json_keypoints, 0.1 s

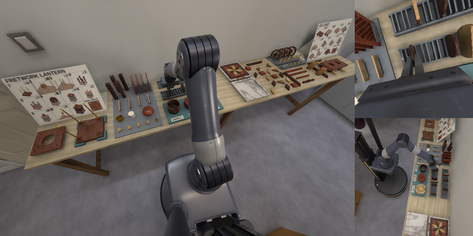R 649 70 893, 41 5 -91, 12 -99 0, 8. Base. Head -12 57. Camera 10 140 1486, 53 -11 -84, -20 -98 0
{"arm": {"points": [600.4, 63.6, 1002.5, 647.6, 83.7, 893.1, 651.1, 56.0, 893.0]}, "base": [0.0, 0.0, 0.000], "head": [-0.202, 1.001]}

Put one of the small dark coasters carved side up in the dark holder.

{"arm": {"points": [596.2, 63.1, 1041.6, 643.8, 79.3, 932.2, 646.2, 59.5, 932.2]}, "base": [0.1, 0.0, 0.000]}
